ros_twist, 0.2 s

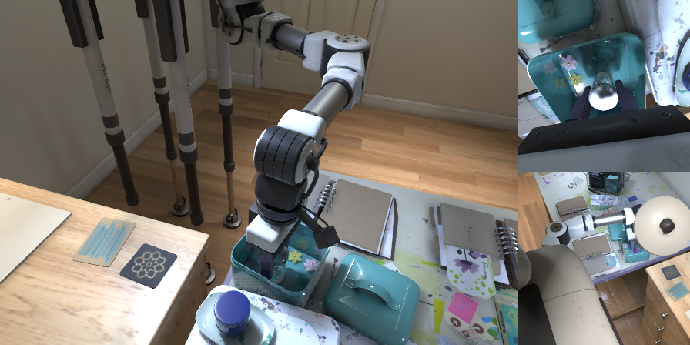R 499 -568 47, 0 0 -100, -25 -97 0, 42. Camera 563 -915 528, -21 74 -63, 95 30 3

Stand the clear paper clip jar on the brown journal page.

twist: {linear: {x: 0.004, y: -0.003, z: 0.079}, angular: {x: 0.00, y: 0.00, z: 0.00}}
gripper: {position: 0.036}
